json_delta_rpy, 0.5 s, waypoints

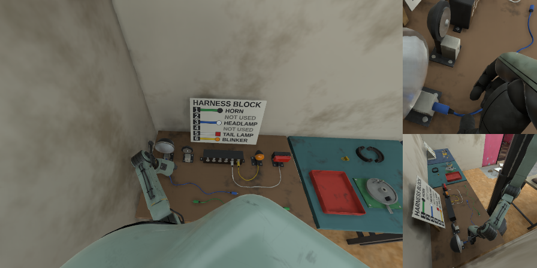R 543 -286 59, 45 -13 -88, -80 -49 -34, 15, tips 22 32 129, 23 80 131, 8 53 89, -13 49 79. Base. Head -51 52. Camera 78 -59 973, 39 -48 -79, -78 -63 0

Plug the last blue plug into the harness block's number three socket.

{"arm": {"position": {"x": -151.7, "y": -50.1, "z": 2.5}, "rotation": {"roll": 1.2, "pitch": 12.4, "yaw": -29.0}, "thumb": {"thumb_x": -0.3, "thumb_y": -0.8, "thumb_z": -0.1}, "index": {"index_x": 0.7, "index_y": 0.2, "index_z": -0.2}, "middle": {"middle_x": 0.0, "middle_y": 0.1, "middle_z": 0.1}, "ring": {"ring_x": -0.2, "ring_y": 0.3, "ring_z": -0.3}}, "base": {"forward": 0.1, "left": 0.0, "turn_left": 0.0}}
